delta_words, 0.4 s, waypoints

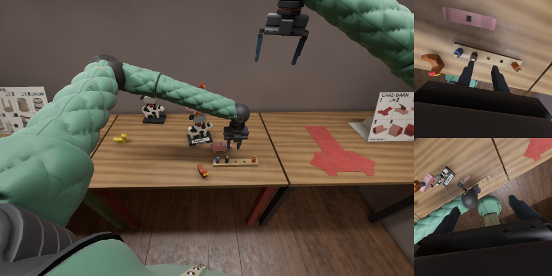R 233 188 574, 0 100 0, 96 0 -30, 110. L 133 602 543, 0 100 0, 100 0 5, 40. Base. Camera 732, 0 70 71, 100 0 0

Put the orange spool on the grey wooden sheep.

R right 2 up 2 L right 99 down 28 near 7 cw 2 B500500500
